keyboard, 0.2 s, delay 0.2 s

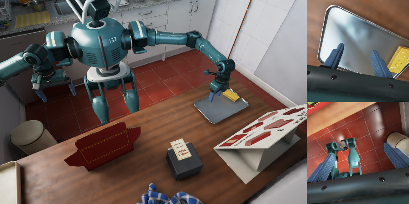R -410 556 528, 0 100 0, -95 0 -31, 110. L 350 704 670, 0 100 0, 77 0 64, 60. Base. Camera 1637, 1 75 66, 100 -1 0

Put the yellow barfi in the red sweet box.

B -6 32 0.0
